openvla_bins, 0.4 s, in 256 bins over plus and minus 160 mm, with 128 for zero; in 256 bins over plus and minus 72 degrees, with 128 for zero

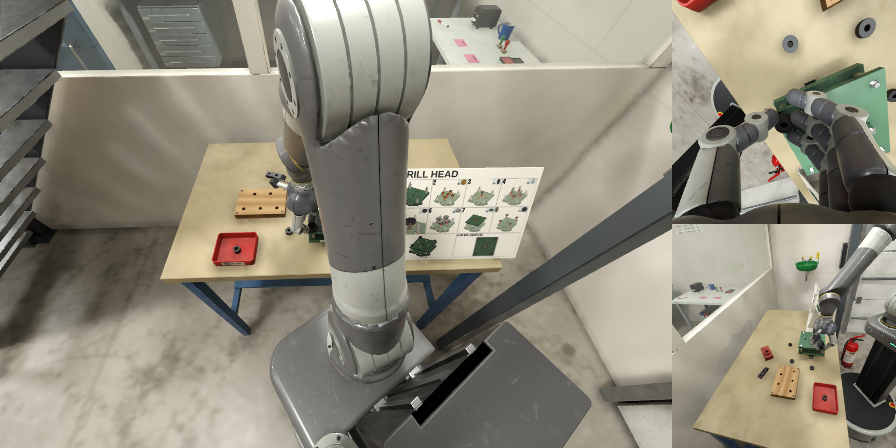R -84 -3 821, -1 57 82, 44 -73 52, 15, tips 0 -19 174, 30 12 176, 0 19 178, -30 15 177. Base. Head -36 55. Camera 796, 0 -57 -82

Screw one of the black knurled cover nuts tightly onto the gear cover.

127 128 127 128 173 191 5 128 142 121 128 121 125 128 120 125 128 121 125 128 128 128 128 128
